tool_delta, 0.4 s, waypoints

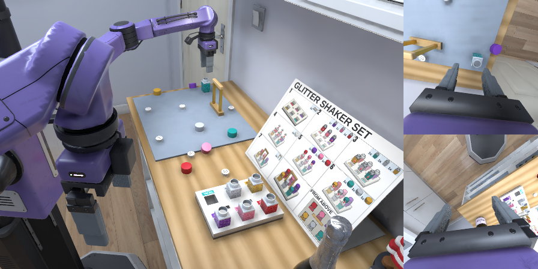R -130 331 279, 0 100 0, 9 0 100, 94. L 25 515 1220, 1 100 -1, -35 1 94, 54. Base. Camera 654, 0 59 81, 100 -1 0

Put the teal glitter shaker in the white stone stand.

R500500500 L496519537499501500501 B500500500
